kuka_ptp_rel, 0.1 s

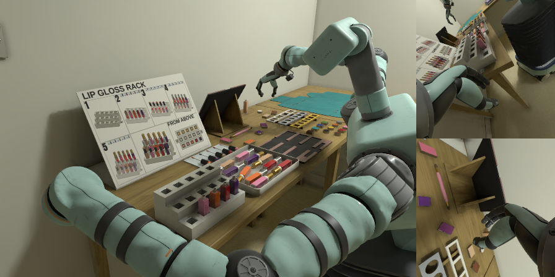R joints 82 126 -55 111 110 -65 26, 513 -513 150, 2 -33 -94, 100 7 -1, 35, tips 12 15 104, 18 63 105, 3 63 106. L joints 62 77 -19 73 164 -133 -23, 543 402 35, -14 0 -99, 0 100 0, 35, tips 13 -16 105, 18 -63 106, 3 -63 106. Torso joints 69. Base. Camera 225 791 466, 37 -85 -37, -92 -40 0

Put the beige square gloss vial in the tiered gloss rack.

R: PTP_REL {A1 -0.86, A2 -2.25, A3 0.11, A4 -4.30, A5 -0.72, A6 -0.45, A7 -0.58}
R: GRIP(35.5)
L: PTP_REL {A1 0.03, A2 -0.03, A3 -0.03, A4 -0.05, A5 -0.01, A6 -0.02, A7 0.00}
L: GRIP(35.2)
